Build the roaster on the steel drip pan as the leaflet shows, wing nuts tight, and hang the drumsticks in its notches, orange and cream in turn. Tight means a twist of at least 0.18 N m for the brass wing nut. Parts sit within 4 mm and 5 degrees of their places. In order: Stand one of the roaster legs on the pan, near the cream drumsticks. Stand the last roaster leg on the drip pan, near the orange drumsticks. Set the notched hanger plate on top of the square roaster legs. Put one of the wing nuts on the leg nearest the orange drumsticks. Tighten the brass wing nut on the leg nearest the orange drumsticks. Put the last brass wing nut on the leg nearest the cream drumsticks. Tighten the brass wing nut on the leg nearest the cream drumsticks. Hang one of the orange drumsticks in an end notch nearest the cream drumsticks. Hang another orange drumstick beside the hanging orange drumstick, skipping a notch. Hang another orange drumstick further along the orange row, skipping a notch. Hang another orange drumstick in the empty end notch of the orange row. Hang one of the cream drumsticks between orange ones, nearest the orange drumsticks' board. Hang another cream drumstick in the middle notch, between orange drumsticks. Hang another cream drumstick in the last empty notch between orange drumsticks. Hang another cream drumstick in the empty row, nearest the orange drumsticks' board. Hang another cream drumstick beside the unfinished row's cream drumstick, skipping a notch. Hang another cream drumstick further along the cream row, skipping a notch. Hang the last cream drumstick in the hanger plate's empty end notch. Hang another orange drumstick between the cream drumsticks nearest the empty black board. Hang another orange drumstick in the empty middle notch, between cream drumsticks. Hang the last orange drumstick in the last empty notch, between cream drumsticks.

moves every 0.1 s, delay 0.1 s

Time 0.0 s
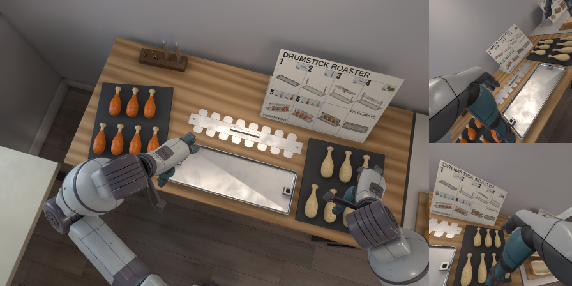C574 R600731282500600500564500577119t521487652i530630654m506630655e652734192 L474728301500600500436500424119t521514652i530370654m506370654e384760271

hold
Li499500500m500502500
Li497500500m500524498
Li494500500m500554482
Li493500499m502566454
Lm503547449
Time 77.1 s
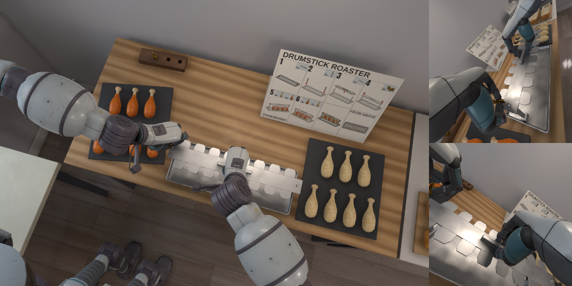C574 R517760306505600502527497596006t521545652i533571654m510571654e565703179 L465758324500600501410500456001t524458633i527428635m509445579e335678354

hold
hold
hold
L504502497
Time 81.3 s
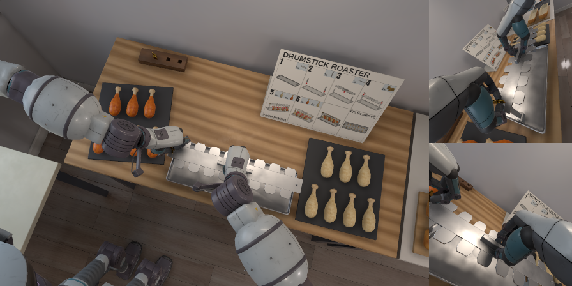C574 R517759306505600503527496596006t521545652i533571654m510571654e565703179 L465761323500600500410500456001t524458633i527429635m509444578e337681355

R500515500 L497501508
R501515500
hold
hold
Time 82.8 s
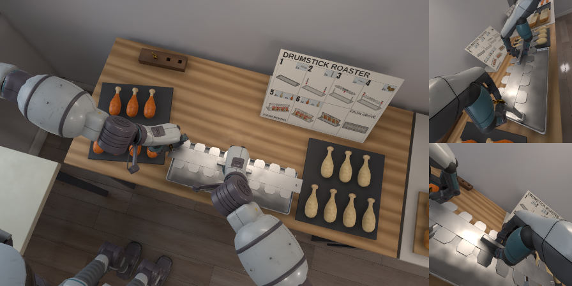C574 R517760306505600503527496596006t521545652i533571654m510571654e565703179 L465760323505600497410503456001t524458633i527429635m509444578e332684354

L504507498497500496500e497508499
L503505500e499503500
L502502501
hold
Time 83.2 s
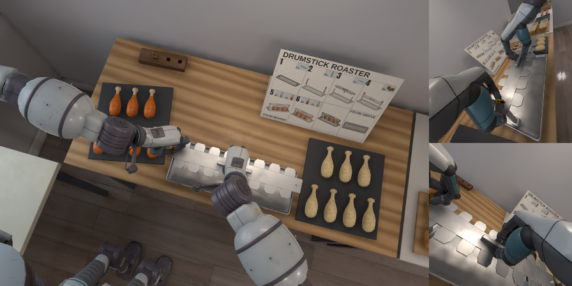C574 R517760306505600503527496596006t521545652i533571654m510571654e565703179 L466762321511599492410506456001t524458633i527429635m509444578e330687354

hold
hold
L501502502
L500502502
L500503502
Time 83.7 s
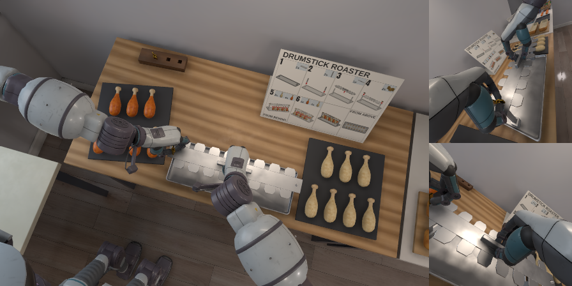C574 R517760306505600503527496596006t521545652i533571654m510571654e565703179 L466762321511599492410507456001t524458633i527429635m509444578e330688354

L501503501
L502503501
L502503501
L501504502
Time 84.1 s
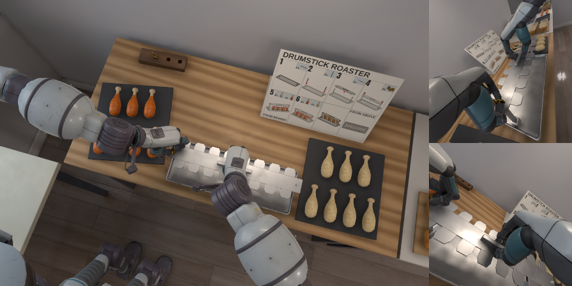C574 R517760306505600503527496596006t521545652i533571654m510571654e565703179 L466763321511599492410507456001t524458633i527429635m509444578e330688354

L501504502
hold
hold
hold
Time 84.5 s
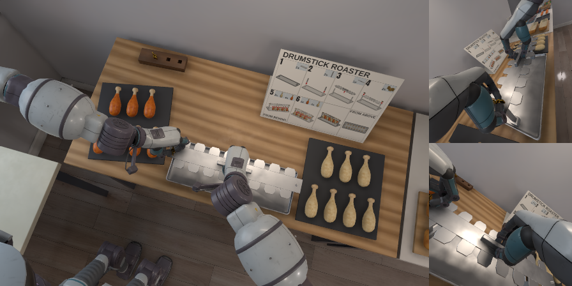C574 R517760306505600503527496596006t521545652i533571654m510571654e565703179 L466764321511599492410507456001t524458633i527429635m509444578e330689354

hold
hold
L501502501
hold
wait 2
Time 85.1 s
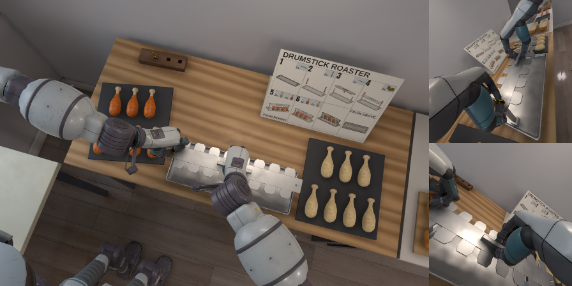C574 R517760306505600503527496596006t521545652i533571654m510571654e565703179 L466764321511599492410507456001t524458633i527429635m509444578e330689354

L502502502500508500500
L502503502500516500500
L502502502500519500500e498483499
L502502501499519500500
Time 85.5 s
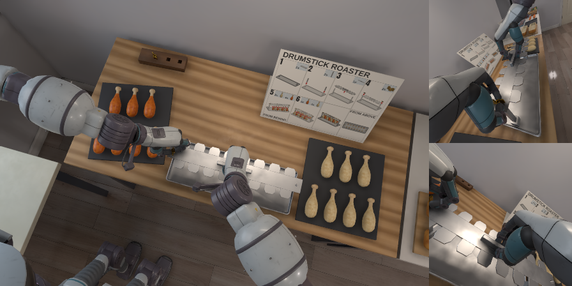C574 R517760306505600503527496596006t521545652i533571654m510571654e565703179 L466764321510599491405507470001t525458633i527428635m509444578e329687354

L502502500499519500500
L502502501499519500500
L502502501499519500500
L502501502500519500500
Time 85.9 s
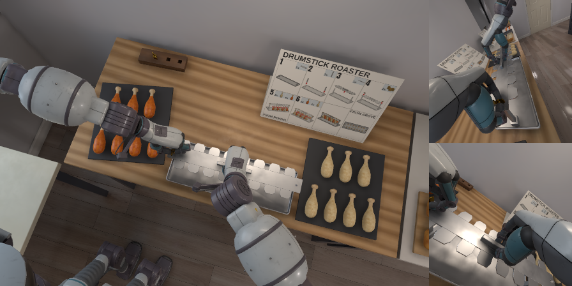C574 R517760306505600503527496596006t521545652i533571654m510571654e565703179 L466764321507599488400507498001t525458633i527428635m509444578e330679354

L502501501500520500500
L502501501499520501500t501497499
L502501501499519501500t501498500i501503499m500500501
L502501501499518500500i500502499
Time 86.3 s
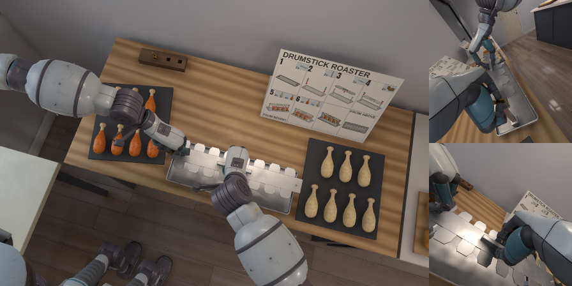C574 R517760306505600502527496596006t521545652i533571654m510571654e565703179 L466764321503599487404506527002t525458633i527428635m509444578e333680354

L501501501500511500500t500499500i500501500
L501500502500504500500t500500499i500499500m500500499e502500500
L502498501m500500499
L502497501i500500499
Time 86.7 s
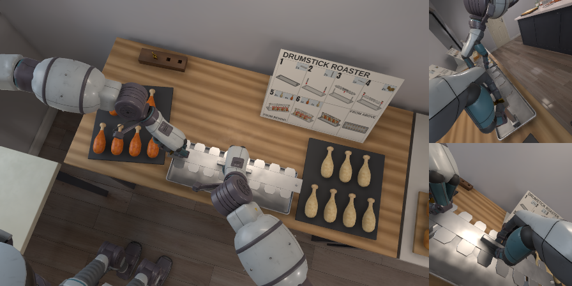C574 R517760306505600503527496596006t521545652i533571654m510571654e565703179 L466764320501599487409507540003t525459633i527428635m509444579e334686355

L501492501501500501500
L501487501503500501500t500502500i500498500
L502488500504500501500t499505500i499493500m500501504
L502493501505500501500t499509500i498490500m500502509
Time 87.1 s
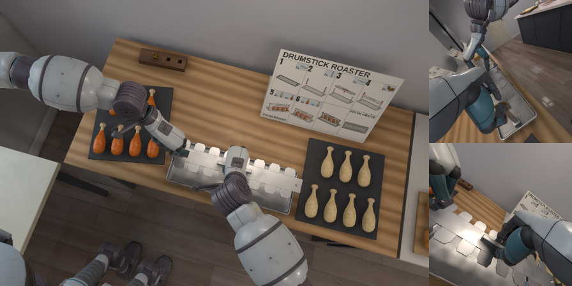C574 R517760306505600503527496596006t521545652i533571654m510571654e565703179 L466759320501599490409505540004t525460633i527427634m509444579e334683355

L499497502505500500500t499510500i498488500m500502509
L496499503505500500500t500511501i499489501m500500509
L494501504505500501500t499511504i498489502
L493502505504500501500t498511509i497489507m500500504e495490498
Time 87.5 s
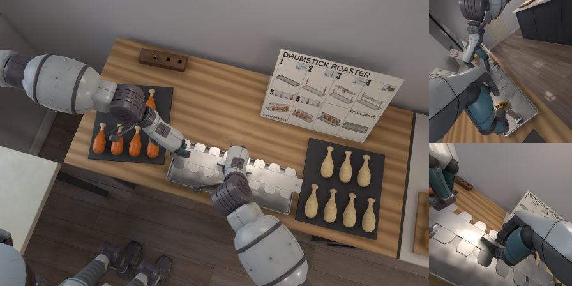C574 R517760306505600503527496596006t521545652i533571654m510571654e565703179 L465758321500600498408501540023t524473634i525412635m509446590e334677354

L492503505t496510514i497489513m500500502e492494498
L492503505t498509514i497490516
L493503504t501508511i500497511
L495501503i500499505
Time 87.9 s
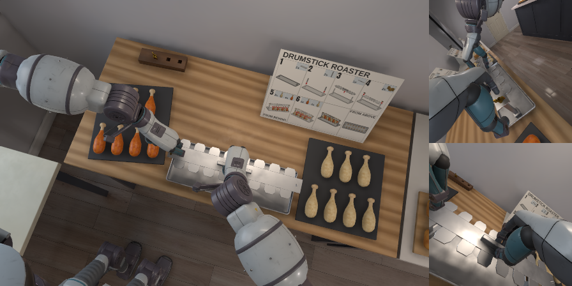C574 R517760306505600503527496596006t521545652i533571654m510571654e565703179 L461758322500600500408500540044t521486650i521397652m509446593e331675353

L498501502t502502502i500498502
hold
Lt501501500i500498500
Lt498501500
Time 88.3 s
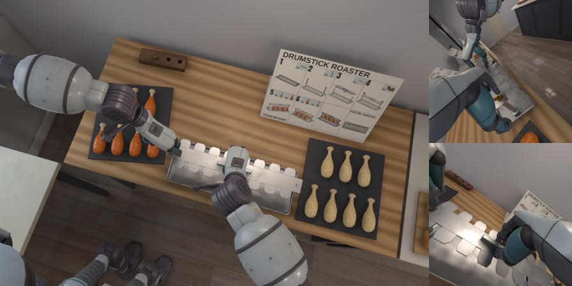C574 R517760306505600503527496596006t521545652i533571654m510571654e565703179 L459758322500600500409500540048t523489653i521395655m509446593e329675353

L500501501
L495501497500499500500
L490502493
L485502496500499500500
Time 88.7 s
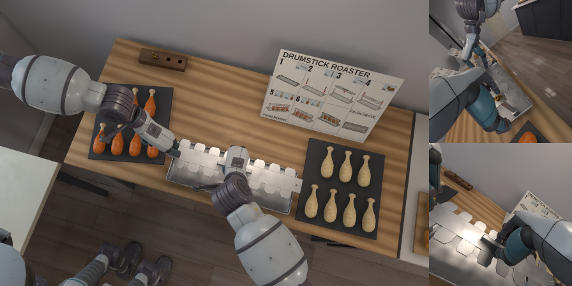C574 R517760306505600503527496596006t521545652i533571654m510571654e565703179 L458758321500600501408500540049t521490654i522395654m509446593e328675353

L483501503
L485500512499498500500e482499495
L490501518
L498501521500499501500
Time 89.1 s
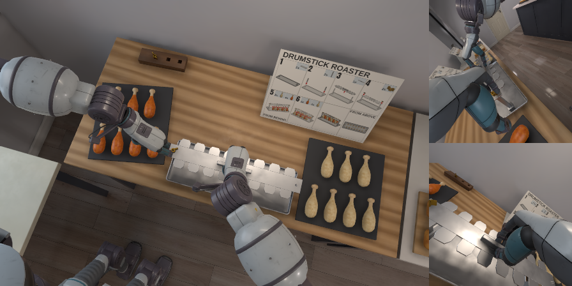C574 R517760306505600503527496596006t521545652i533571654m510571654e565703179 L451758323501600500407500538050t521490653i522392654m509446593e320675351

L506502520500499501500i499503501
L515501515500498500500
L520502509500498500500i498502500
L521502500500498501500
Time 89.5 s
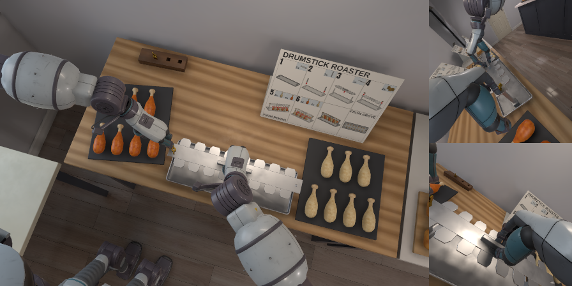C574 R517759306505600503527496596006t521545652i533571654m510571654e565703179 L453758329500600500407500536047t521490653i522398655m509446593e320676351

L519502493i499496499e520492504
L513502485500498500500i499494500
L505501481i500494500
L496500482501499500500i500495500
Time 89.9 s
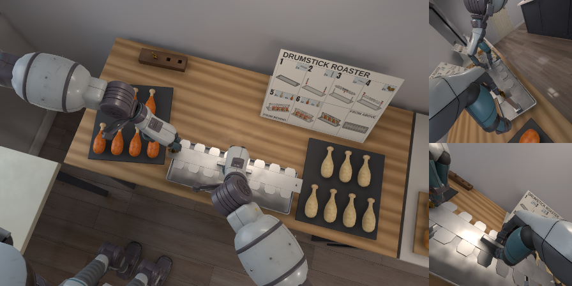C574 R517760306505600502527496596006t521545652i533571654m510571654e565703179 L459758325500600500406500534048t521490653i520396655m509446593e328674353

L489502485500499500500
L483502492i501499500e483497496
L481500501500499500500i502501500
L484499511i502503500
